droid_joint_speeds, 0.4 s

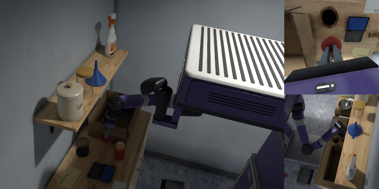R joints 72 55 -95 125 53 -98 34, 720 -40 995, 16 4 -99, -26 97 0, 13. Torso joints 580. Camera 417 908 2066, 11 -80 -59, -97 -22 13

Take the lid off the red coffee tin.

[0.03, -0.10, -0.16, -0.18, -0.18, 0.17, -0.11, 1.00, -0.001]
